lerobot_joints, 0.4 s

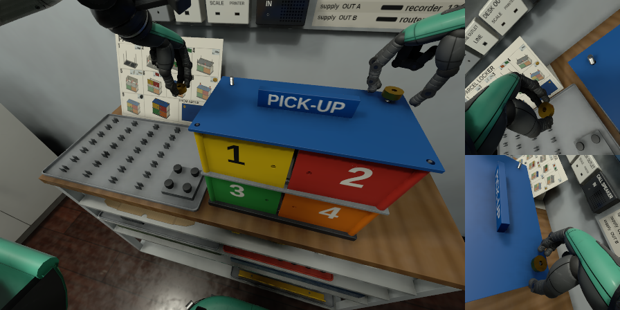R joints 99 57 -68 101 101 -76 -9, 514 -164 293, 0 0 -100, 58 81 0, 50, tips 15 14 124, 24 79 126, 6 79 125, -10 40 66, -21 39 60. L joints 120 72 -93 120 77 -77 49, 495 249 269, 0 0 -100, -100 1 0, 22, tips 14 -28 124, 24 -65 125, 6 -64 125, -10 -43 56, -22 -42 51. Torso joints 229. Base. Head 15 40. Camera 143 23 478, 64 20 -74, 26 -96 -4
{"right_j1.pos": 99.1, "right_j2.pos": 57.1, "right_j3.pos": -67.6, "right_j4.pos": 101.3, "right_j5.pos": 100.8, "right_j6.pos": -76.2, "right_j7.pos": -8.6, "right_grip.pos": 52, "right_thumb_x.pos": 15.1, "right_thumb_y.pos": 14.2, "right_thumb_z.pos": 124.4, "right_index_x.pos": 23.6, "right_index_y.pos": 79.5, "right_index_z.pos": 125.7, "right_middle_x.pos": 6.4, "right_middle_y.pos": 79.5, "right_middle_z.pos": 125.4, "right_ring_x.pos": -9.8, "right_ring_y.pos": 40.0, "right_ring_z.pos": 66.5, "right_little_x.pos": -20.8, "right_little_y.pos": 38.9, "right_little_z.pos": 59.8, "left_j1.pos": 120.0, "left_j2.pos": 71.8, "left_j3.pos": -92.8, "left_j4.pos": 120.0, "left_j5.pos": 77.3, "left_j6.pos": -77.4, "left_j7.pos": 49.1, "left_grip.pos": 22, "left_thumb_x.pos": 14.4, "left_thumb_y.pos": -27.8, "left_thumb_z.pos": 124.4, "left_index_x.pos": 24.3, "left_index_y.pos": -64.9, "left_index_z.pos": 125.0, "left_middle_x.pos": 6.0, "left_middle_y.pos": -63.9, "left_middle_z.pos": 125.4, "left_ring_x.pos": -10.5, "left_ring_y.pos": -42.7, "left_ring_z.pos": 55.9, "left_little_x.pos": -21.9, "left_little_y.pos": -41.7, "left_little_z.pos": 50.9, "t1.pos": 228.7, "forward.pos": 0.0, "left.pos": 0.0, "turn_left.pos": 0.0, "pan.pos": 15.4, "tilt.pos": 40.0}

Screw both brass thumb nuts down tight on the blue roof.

{"right_j1.pos": 99.2, "right_j2.pos": 57.2, "right_j3.pos": -67.5, "right_j4.pos": 101.3, "right_j5.pos": 100.9, "right_j6.pos": -76.3, "right_j7.pos": -8.7, "right_grip.pos": 53, "right_thumb_x.pos": 15.2, "right_thumb_y.pos": 14.1, "right_thumb_z.pos": 124.4, "right_index_x.pos": 23.3, "right_index_y.pos": 78.8, "right_index_z.pos": 125.7, "right_middle_x.pos": 6.4, "right_middle_y.pos": 79.9, "right_middle_z.pos": 125.3, "right_ring_x.pos": -10.2, "right_ring_y.pos": 40.1, "right_ring_z.pos": 66.4, "right_little_x.pos": -21.4, "right_little_y.pos": 38.9, "right_little_z.pos": 59.2, "left_j1.pos": 125.2, "left_j2.pos": 55.8, "left_j3.pos": -90.3, "left_j4.pos": 112.0, "left_j5.pos": 81.8, "left_j6.pos": -83.9, "left_j7.pos": 56.1, "left_grip.pos": 7, "left_thumb_x.pos": 15.0, "left_thumb_y.pos": -41.3, "left_thumb_z.pos": 120.4, "left_index_x.pos": 23.3, "left_index_y.pos": -59.1, "left_index_z.pos": 123.5, "left_middle_x.pos": 5.8, "left_middle_y.pos": -57.6, "left_middle_z.pos": 123.2, "left_ring_x.pos": -10.7, "left_ring_y.pos": -42.9, "left_ring_z.pos": 55.5, "left_little_x.pos": -21.2, "left_little_y.pos": -40.9, "left_little_z.pos": 51.6, "t1.pos": 227.8, "forward.pos": 0.2, "left.pos": -0.1, "turn_left.pos": 0.0, "pan.pos": 15.4, "tilt.pos": 40.0}
